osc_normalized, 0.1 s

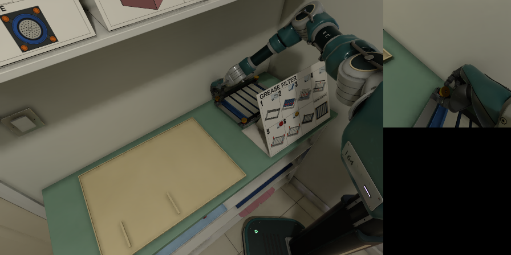R 363 -621 907, 0 0 -100, 70 -72 0, 17, tips 14 25 125, 18 68 125, 7 45 69, -10 42 63, -21 40 56. Base. Camera 416 225 1649, 8 -65 -76, -100 -4 -7

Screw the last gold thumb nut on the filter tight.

[0.000, 0.000, 0.000, 0.000, 0.000, 0.000, 0.83, -0.021, 0.023, -0.003, 0.023, -0.019, -0.003, 0.000, 0.000, 0.000, 0.000, 0.000, 0.000, 0.000, 0.000, 0.000, 0.000, 0.000, 0.000]
